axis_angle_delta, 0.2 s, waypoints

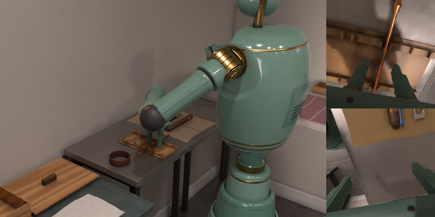R 325 -176 982, 0 0 -100, 100 0 0, 110. L 336 250 886, 0 0 -100, -100 -3 0, 42. Base. Camera -624 1520 1728, 54 -74 -40, -80 -60 3

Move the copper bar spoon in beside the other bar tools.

right position: 0.0 0.0 0.0
left position: 0.0 0.0 0.0; gripper: 0.2
base: 0.0 0.0 0.0
